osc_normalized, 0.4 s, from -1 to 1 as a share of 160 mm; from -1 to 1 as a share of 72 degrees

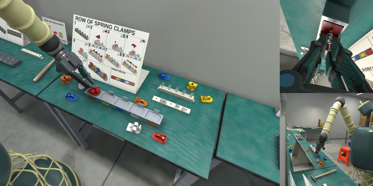R 597 -63 97, 19 -62 -77, 96 29 0, 10. Base. Camera 377 -571 637, 48 42 -77, 67 -74 1

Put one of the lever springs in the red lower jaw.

[0.002, 0.000, -0.018, 0.000, 0.000, 0.000, 0.89, 0.000, 0.000, 0.000]
